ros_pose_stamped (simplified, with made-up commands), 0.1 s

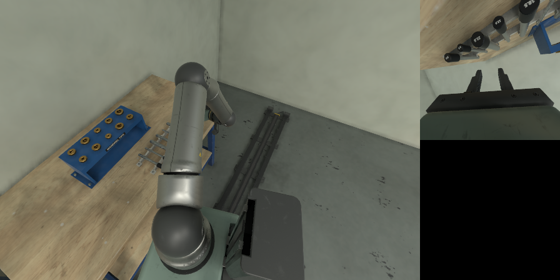R 193 -623 104, 81 -44 -38, 56 77 31, 37. Base. Camera -50 78 827, 14 -58 -80, -97 -24 0
pose: {position: {x: 0.1929, y: -0.6235, z: 0.1039}, orientation: {x: 0.337, y: 0.759, z: -0.043, w: 0.555}}
gripper: {position: 0.0365}
base: {forward: 0.0000, left: 0.0000, turn_left: 0.000}

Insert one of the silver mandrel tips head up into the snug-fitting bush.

pose: {position: {x: 0.1936, y: -0.6200, z: 0.0952}, orientation: {x: 0.263, y: 0.796, z: -0.049, w: 0.543}}
